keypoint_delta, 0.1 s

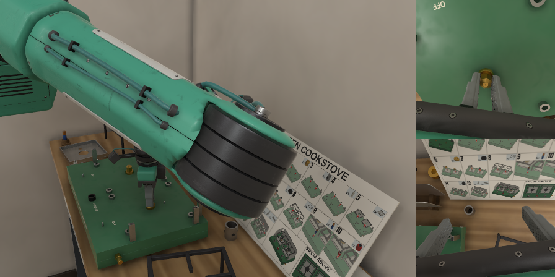R 79 441 783, 44 84 32, 59 0 -80, 110. L -147 631 932, 0 100 -1, -2 1 100, 18. Base. Camera 717, 1 42 91, 100 -3 0

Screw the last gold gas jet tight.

R500500500 L500500501511499490490499507 B500500500
